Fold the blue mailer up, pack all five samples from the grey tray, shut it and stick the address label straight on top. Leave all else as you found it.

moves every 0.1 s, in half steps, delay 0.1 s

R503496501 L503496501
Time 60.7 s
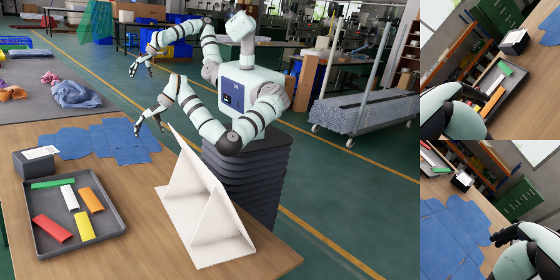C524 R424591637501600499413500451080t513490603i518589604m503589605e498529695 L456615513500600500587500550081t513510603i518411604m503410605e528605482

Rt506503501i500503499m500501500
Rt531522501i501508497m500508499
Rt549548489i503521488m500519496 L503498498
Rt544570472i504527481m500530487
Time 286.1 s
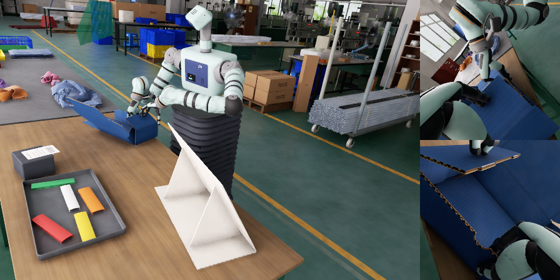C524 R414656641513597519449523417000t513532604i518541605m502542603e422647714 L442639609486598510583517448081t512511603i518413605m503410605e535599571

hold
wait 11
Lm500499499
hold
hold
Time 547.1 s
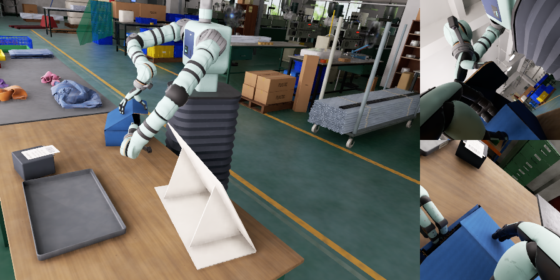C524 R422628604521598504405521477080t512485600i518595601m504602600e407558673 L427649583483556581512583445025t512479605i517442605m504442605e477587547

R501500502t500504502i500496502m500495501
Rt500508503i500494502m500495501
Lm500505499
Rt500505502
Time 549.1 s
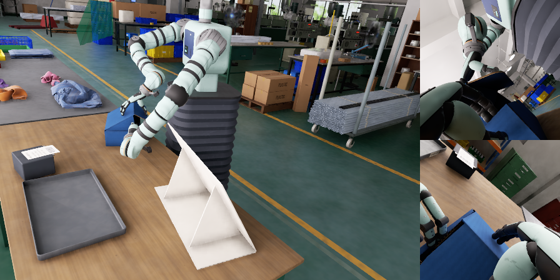C524 R422632604499600499403499477080t513483600i518594601m504595602e410560669 L427649583483556581512583445024t512479605i518442605m504442605e477587547

R495506498498500508500i500501500
R496504500499500507500t501501501
R497502502
R499500503499500503500
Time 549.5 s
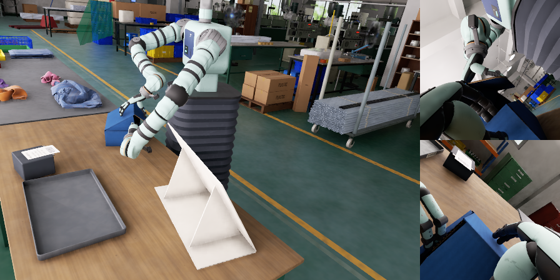C524 R420634603494600498403494477080t512482599i518595601m504595602e411561668 L427649583483556581512583445025t512479605i518442605m504442605e477587547

hold
Rt501502501
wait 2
R498500501t501503501
R496502500
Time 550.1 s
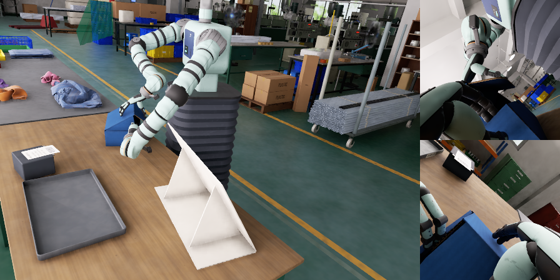C524 R420634603494600498403493477080t513482600i518595601m504595602e411561668 L427649583482556581512583445025t512479605i518442605m504442605e477587547

R493504499 Lm500505499
R493506499t501503501
R491506500
R491506500
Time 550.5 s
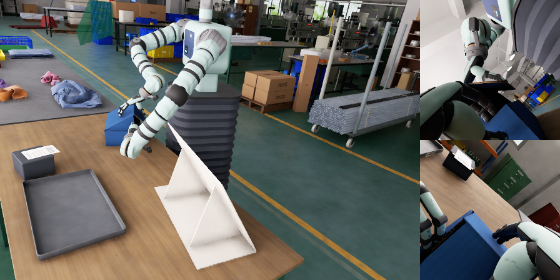C524 R419635603494600498403493476080t513483600i518595601m504595602e411562668 L427649583482556581512583445024t512479605i518442605m504442605e477587547

R491506500499500503500t501503501 Li499507499
R491506500t501504501m499500500
R491506500499502503500
R490506499497502504500e503514505
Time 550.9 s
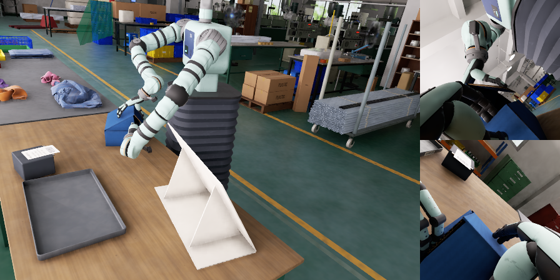C524 R418637603492600498403492476080t513483600i518596601m504596602e412563668 L427649583482556581512583445024t512479605i517442606m503442605e477587547

R488504500497500504500i500499500m500500501e503520510 Lm500505498
R488502500497500506500e505520509
R490502499498500508500e506520506 Li500507498
R491500500499500510500e505520504
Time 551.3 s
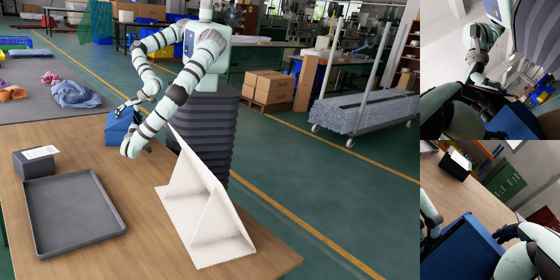C524 R415638602488599496404488477080t513484600i518595601m503596602e412566670 L427649583483556581512583445024t512479605i517443606m503443605e476587547

R493498499498500513500e507520505 Lm500504499
R493496499494500515500t500502501e509520504
R494496501494500515500e509520504 Li501507499
R495496503497500515500e509522504
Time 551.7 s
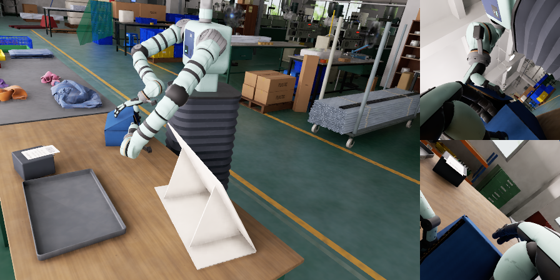C524 R414637602480598494405479477080t513484600i518595601m503596602e414570671 L427649583483556581512583445024t512479605i517443605m503443605e477587547

R497496502498502513500e509522504
R497496502498502508500e507518505
R499498503498500505500 Lm500504500
hold
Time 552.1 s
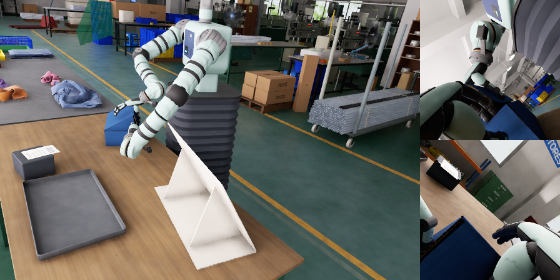C524 R413637602473596493407472478080t513484600i518595601m503596602e415574672 L427649583483556581512583445024t512479605i518442606m503442605e477587547

R498498501498500501500t500502501 Li499507498
Lm501504499
R501498502499500503500t499500500i500498501m500495502
R509498504497500511500t500499500i500493504m500489503e515524506
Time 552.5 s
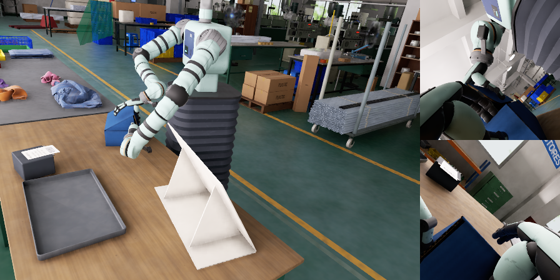C524 R413637602472596492407471478080t513483600i518595601m503596603e415575672 L427649583482556581512583445024t512479605i518443605m503442605e477587547

R519496505495500519500i500490505m500487503e526544510
R525492507494500522500i500489503m500488501e531550510
R524492505494500522500t500501500i500489501m500489500e531548510
R519496505496500518500i500490500m500495500e530538508
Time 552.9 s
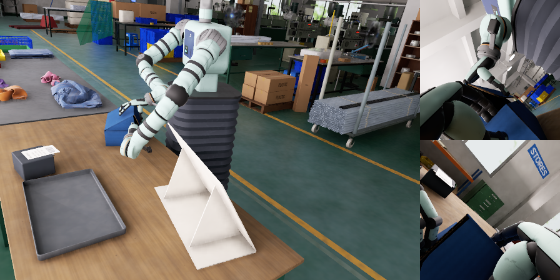C524 R417635603460591489411459479080t513481600i518583606m503582605e420582674 L427649583483556581512583445024t512479605i518443605m504442605e477587547

R514498504496500514500i500496500m500495500e524526505 Lm500504499
R506500503498500508500t500507503i500498501m500499500e516518505
R502504503t500510504i500498501m500498500e512514505
R501508502499500503500t500509503i500497500e509512504
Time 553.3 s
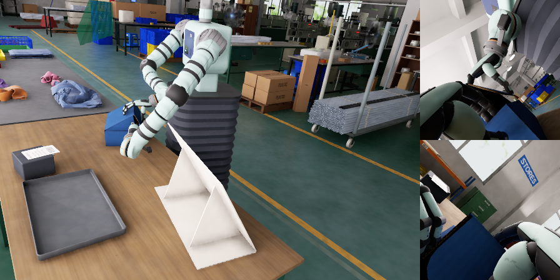C524 R419635603453587488415451480080t513483600i518578606m503578605e425589676 L427649583483556581512583445024t512479605i518443605m504442605e477587547

R499510503i500495500m500497500e508510502
R499510503501500497500e505510504
R497508502e505506504
R497508502501500497500e506508506
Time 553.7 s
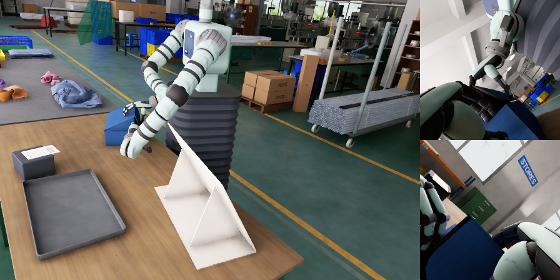C524 R420637603453587488415451480074t513489602i518576605m503576605e426591677 L427649583482556581512583445024t512479605i518443605m504442605e477587547

R497504502501500497500e504506507 Li500506499m499504500
R497504504501500497500
Rt499501500
hold
hold
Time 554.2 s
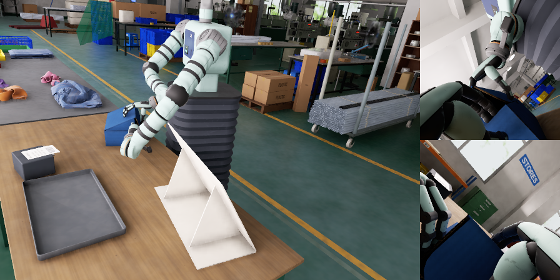C524 R419638603454588488415452479075t513489602i518576605m503576605e427592678 L427649583482556581512583445025t512479605i518442605m503442606e477587547

R497500502 Lm501504499
R497498502e503506505
R497496502e507510508
R497494502t499503501i500497500m500498500e504508507
R497494502e504506507
